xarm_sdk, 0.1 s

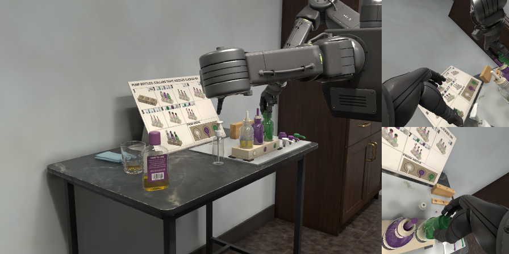R 443 -128 148, 0 0 -100, 79 -61 0, 35, tips 15 15 105, 19 63 105, 5 63 105, -9 35 47, -18 35 43. L 475 137 220, 47 -43 -77, -57 51 -64, 80, tips 13 7 104, 18 -86 105, 3 -85 106, -11 -86 103, -24 -86 87. Base. Camera -310 1153 397, 65 -73 -20, -75 -66 -1
right.set_servo_cartesian([443.2, -127.7, 148.2, 180.0, 0.2, 52.3])
right.set_gripper_position(373)
right.move_thumb(14.9, 15.1, 104.6)
right.move_index(19.3, 63.3, 105.4)
right.move_middle(4.9, 62.8, 105.1)
right.move_ring(-8.9, 35.4, 47.3)
right.move_little(-18.3, 35.2, 42.8)
left.set_servo_cartesian([475.4, 136.9, 220.2, -140.1, -0.3, -132.0])
left.set_gripper_position(843)
left.move_thumb(12.7, 6.9, 104.4)
left.move_index(18.2, -86.0, 105.3)
left.move_middle(3.5, -85.3, 105.7)
left.move_ring(-10.9, -85.5, 102.5)
left.move_little(-23.5, -85.6, 87.0)
base.move(0.0, 0.0, 0.0)

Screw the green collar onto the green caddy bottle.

right.set_servo_cartesian([441.2, -126.7, 147.8, 180.5, 0.0, 86.8])
right.set_gripper_position(454)
right.move_thumb(13.0, 11.4, 104.6)
right.move_index(19.4, 66.8, 105.4)
right.move_middle(5.1, 67.2, 105.1)
right.move_ring(-8.9, 34.7, 52.0)
right.move_little(-18.3, 34.2, 45.8)
left.set_servo_cartesian([475.8, 136.2, 220.1, -140.1, -0.2, -131.9])
left.set_gripper_position(842)
left.move_thumb(13.3, 7.2, 104.6)
left.move_index(18.1, -86.0, 105.4)
left.move_middle(3.5, -85.5, 105.7)
left.move_ring(-10.9, -85.7, 102.5)
left.move_little(-23.4, -85.7, 87.4)
base.move(0.0, 0.1, 0.0)
